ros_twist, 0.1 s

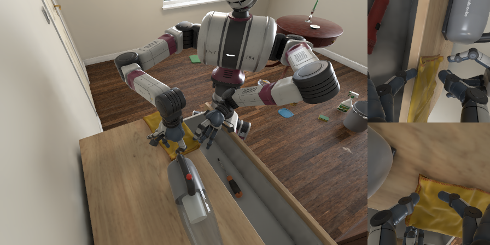R 567 -129 232, -1 -2 -100, -31 -95 2, 30, tips 0 -25 145, 23 103 129, 0 23 147, -23 101 131. L 478 -51 208, 80 -43 -42, 37 -20 91, 34, tips 0 25 145, 23 -102 130, 0 -27 147, -23 -103 129. Camera 962 45 826, -65 -21 -73, -31 95 0

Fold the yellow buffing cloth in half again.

right_twist: {linear: {x: 0.000, y: 0.000, z: 0.000}, angular: {x: 0.00, y: 0.00, z: 0.00}}
right_gripper: {position: 0.030}
right_thumb: {thumb_x: 0.000, thumb_y: 0.000, thumb_z: 0.000}
right_index: {index_x: 0.000, index_y: 0.000, index_z: 0.000}
right_middle: {middle_x: 0.000, middle_y: 0.000, middle_z: 0.000}
right_ring: {ring_x: 0.000, ring_y: 0.000, ring_z: 0.000}
left_twist: {linear: {x: -0.012, y: 0.010, z: -0.014}, angular: {x: 0.00, y: 0.00, z: 0.00}}
left_gripper: {position: 0.029}
left_thumb: {thumb_x: 0.000, thumb_y: 0.000, thumb_z: 0.000}
left_index: {index_x: 0.000, index_y: 0.000, index_z: 0.000}
left_middle: {middle_x: 0.000, middle_y: 0.011, middle_z: 0.002}
left_ring: {ring_x: 0.000, ring_y: 0.000, ring_z: 0.000}
